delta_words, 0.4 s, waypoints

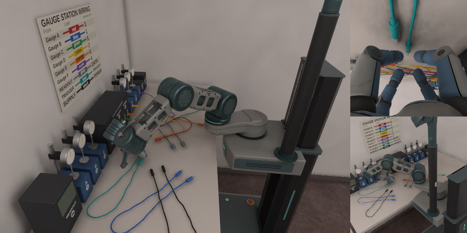R -157 655 829, 14 74 65, -58 -48 66, 33, tips 0 -26 157, 26 0 158, 0 26 157, -26 0 157. Base. Camera 1566, 0 52 85, 100 0 0

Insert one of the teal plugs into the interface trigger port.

R near 2 open 1t500500500i500500500m500500500r500500500 B500500500
